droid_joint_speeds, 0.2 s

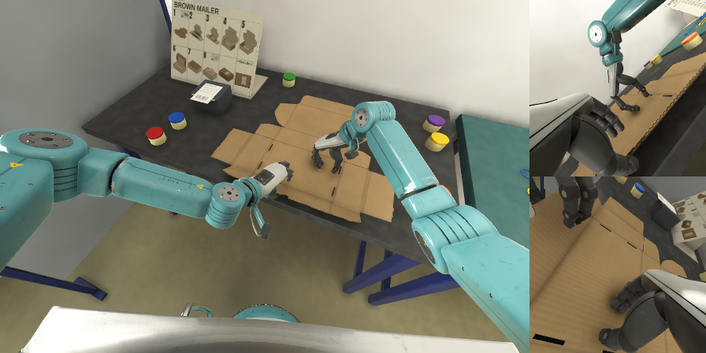R joints 49 14 -29 69 40 -82 -29, 566 -162 843, -15 -19 -97, 62 74 -24, 34, tips 15 21 124, 21 69 125, 4 72 125. L joints 76 27 -112 111 -12 -54 97, 466 -19 874, 37 -26 -89, -74 51 -45, 41, tips 15 -16 125, 21 -72 125, 4 -73 125. Torso joints 323. Base. Head 4 54. Camera 134 5 1369, 59 4 -81, 7 -100 0

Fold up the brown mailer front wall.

[0.00, 0.00, 0.00, 0.01, 0.00, -0.01, 0.00, 0.56, 0.000, 0.000, 0.000, 0.002, 0.007, 0.002, -0.005, 0.006, -0.002, 0.76, -0.38, -0.06, -0.42, 1.66, 0.38, -0.56, 0.72, -0.001, -0.007, 0.001, 0.000, 0.000, 0.000, 0.000, 0.000, 0.000, -0.003, 0.000, 0.000, 0.00, 0.00, 0.00]
